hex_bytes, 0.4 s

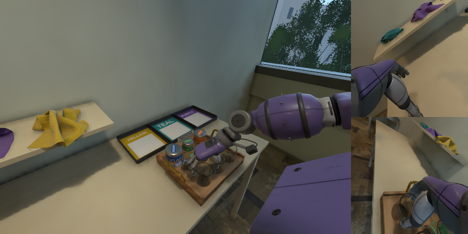R 104 432 364, 0 100 0, -100 0 -4, 56, tips 15 12 124, 24 82 125, 6 82 126, -10 43 56. L -534 318 -172, 0 100 0, 66 0 -75, 96, tips 15 12 123, 21 -106 124, 4 -106 125, -13 -107 122. Base. Head -41 29. Camera 1321, 0 49 87, 100 0 0

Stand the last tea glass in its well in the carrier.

8008008008008008005E680076E80280B8448017FF858804800800800800800800800800800000800800800800800800800800800800800800800800800800800
